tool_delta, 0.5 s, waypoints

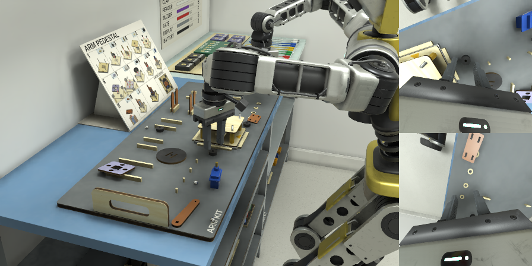R 206 484 1368, 0 100 0, -98 0 -21, 38. L 44 535 1030, 0 100 0, -75 0 -66, 38. Base. Camera 588, 0 44 90, 100 -1 0

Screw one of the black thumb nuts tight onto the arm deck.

R500500500 L499502526 B500500500
